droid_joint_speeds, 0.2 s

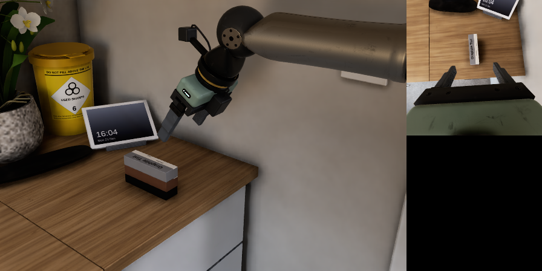R joints -8 23 2 66 -6 58 10, 699 86 167, 55 1 -84, 1 -100 0, 88. Torso joints 338. Camera 177 670 498, 57 -71 -41, -77 -63 1

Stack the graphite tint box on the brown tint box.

[0.00, -0.04, 0.00, 0.06, -0.01, -0.04, 0.01, 0.20, 0.000]
